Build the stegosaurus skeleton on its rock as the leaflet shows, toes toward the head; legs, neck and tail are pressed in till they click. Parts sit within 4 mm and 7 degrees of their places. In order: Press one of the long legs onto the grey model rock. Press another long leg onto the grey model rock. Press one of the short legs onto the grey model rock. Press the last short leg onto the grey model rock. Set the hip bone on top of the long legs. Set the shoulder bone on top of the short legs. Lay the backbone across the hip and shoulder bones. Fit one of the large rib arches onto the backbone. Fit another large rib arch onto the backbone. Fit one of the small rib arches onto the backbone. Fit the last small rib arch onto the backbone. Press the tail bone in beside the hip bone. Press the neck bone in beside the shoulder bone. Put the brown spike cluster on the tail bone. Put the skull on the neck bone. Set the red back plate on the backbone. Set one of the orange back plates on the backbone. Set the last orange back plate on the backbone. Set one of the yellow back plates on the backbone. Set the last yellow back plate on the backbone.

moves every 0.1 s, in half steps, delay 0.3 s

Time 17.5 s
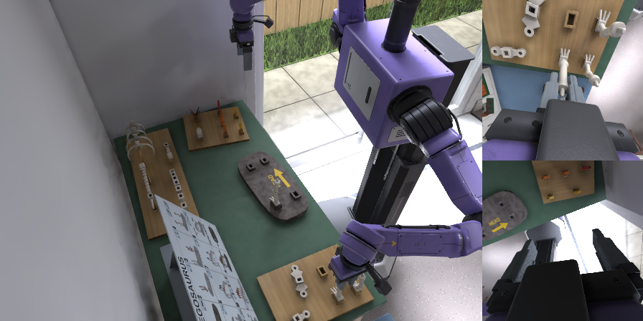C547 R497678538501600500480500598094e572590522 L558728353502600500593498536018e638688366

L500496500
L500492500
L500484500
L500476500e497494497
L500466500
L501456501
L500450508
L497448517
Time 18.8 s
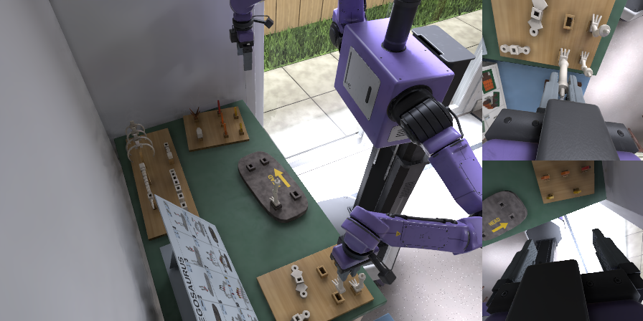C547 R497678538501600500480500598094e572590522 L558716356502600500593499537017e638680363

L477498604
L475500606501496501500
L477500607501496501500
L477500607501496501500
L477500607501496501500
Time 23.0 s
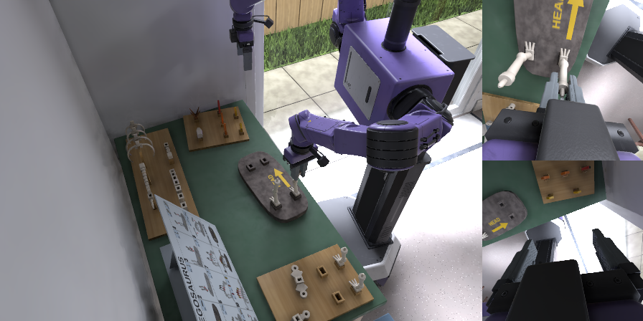C547 R497678539501600500480500598094e572590522 L538726443502600500589499546017e568626378

L500510500
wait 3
L500506500
L500502500e501508496
L499498499
L499494499
hold
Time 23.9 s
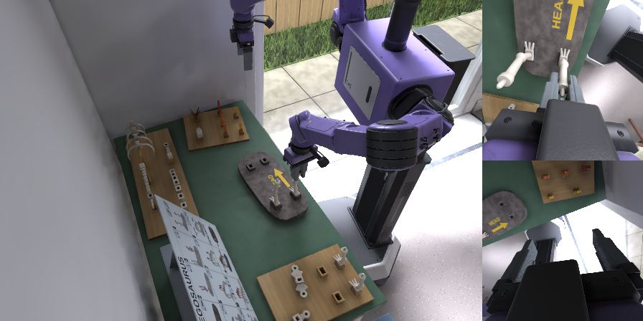C547 R497678539501600500480500598094e572590522 L538726443502600500589499546017e568626378

hold
hold
L500496500500498500514
L500500500500500500519
L500504500500500500500
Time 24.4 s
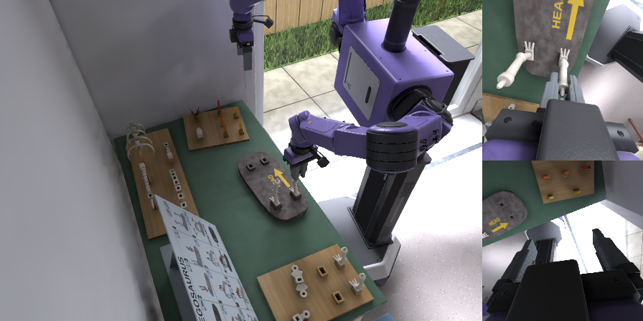C547 R497678539501600500480500598094e572590522 L538726443502600500589498546017e568627377

hold
hold
hold
hold
L501494501
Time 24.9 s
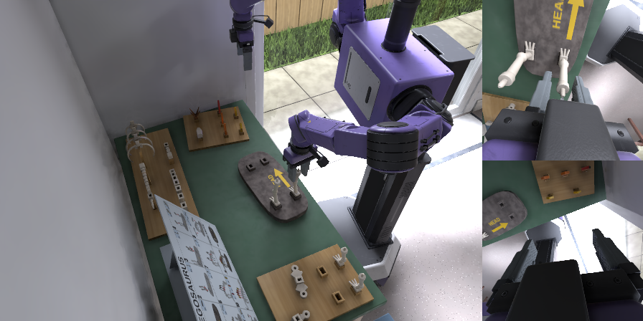C547 R497678539501600500480500598094e572590522 L538726442502600500589498546036e568627377

L501486501
L500472500
L500460500
L501448496
L504442490
L509448475e545488472
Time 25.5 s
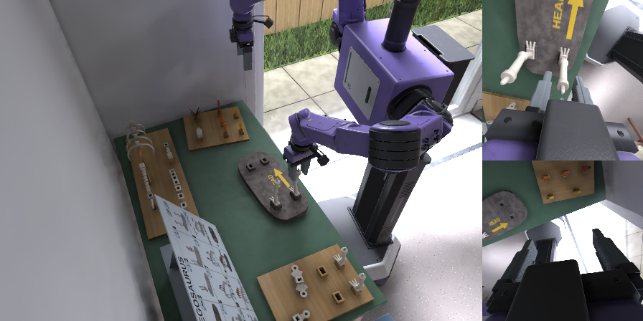C547 R497678539501600500480500598094e572590522 L538722443502600500589498546036e570625377

L516458456
L524474437
L533488420
L537498410e598544434
L539506406
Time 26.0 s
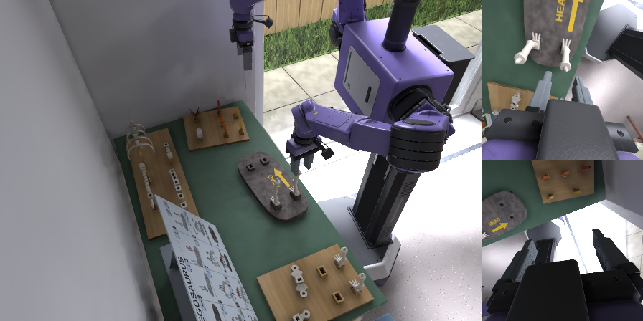C547 R497678539501600500480500598094e572590522 L540712437502600500589498546036e580623371

L540510404499504499500
L540514404
L540516404499506499500
L542518406497506500500
L542520408497506500500
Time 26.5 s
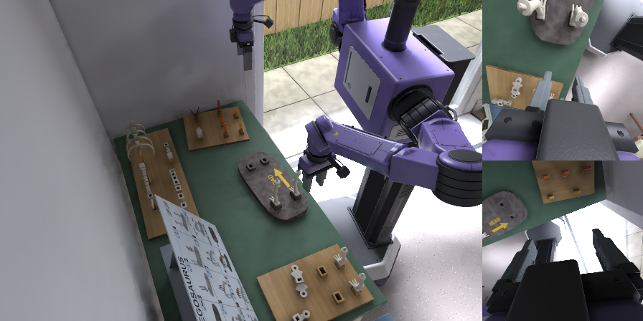C547 R497678538501600500480500598094e572590522 L548713418502600501589498545036e602635358

L540522410497508500500e619684512
L540522410499508499500
L542522406
L542522403497506497500
L542524406
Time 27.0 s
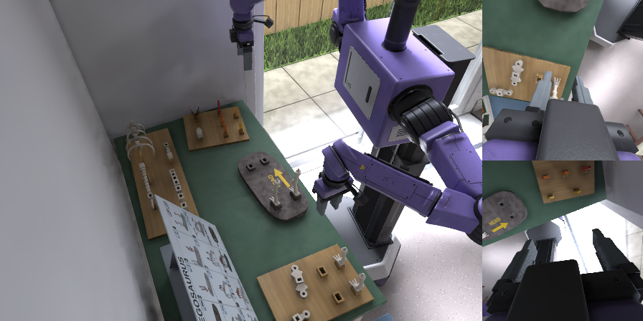C547 R497678538501600500480500598094e572590522 L555716399501600501591499541036e627668357

L537526415496504499500e560566550
L530532431496504499500
L522538451
L513544470
L507548484
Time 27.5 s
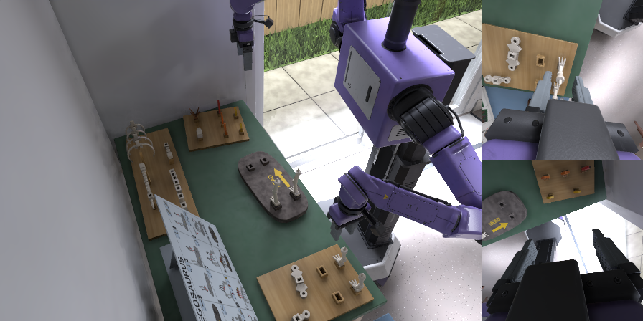C547 R497678538501600500480500598094e572590522 L563721382501600501593499537036e642686367

L503548494e508534526
L500546497500500500500
L500542500
L499538501
L500534503
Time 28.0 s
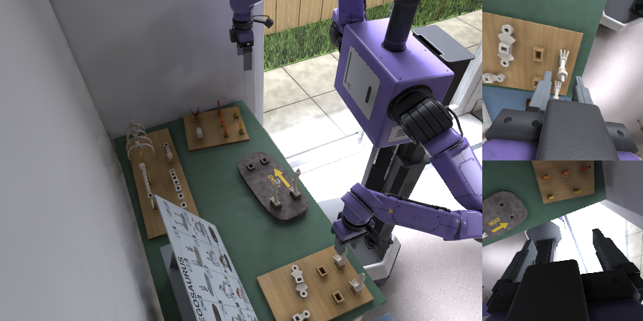C547 R497678538501600500480500598094e572590522 L564730378502600500593498537036e645693373

L499526501
L500518500
Le501512510
hold
hold
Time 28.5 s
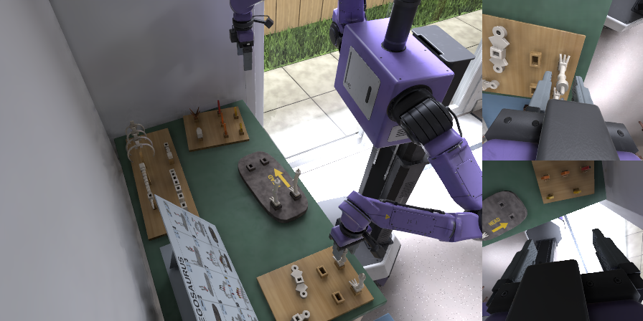C547 R497678538501600500480500598094e572590522 L564737378502600500593498537036e645696376

hold
hold
L500494500
L500486500
L500472500
L500458500
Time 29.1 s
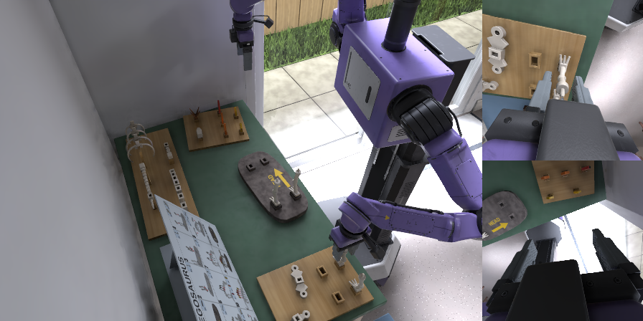C547 R497678538501600500480500598094e572590522 L564737378502600500593498537036e645697376

L499444501e492466472
L499436504
L494436514
L490440527
L481452547
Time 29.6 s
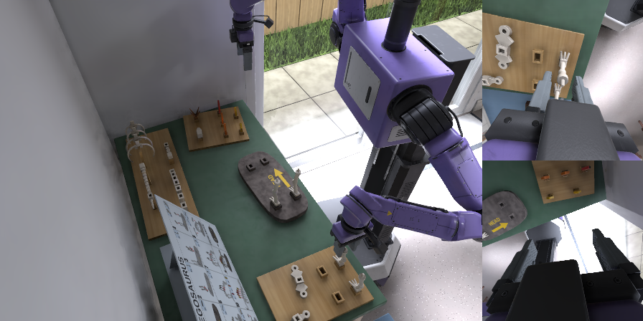C547 R497678538501600500480500598094e572590522 L564730378502600500593498537036e645693373

L474462565e452446454
L468470582
L464474592
L463476593
L463478593
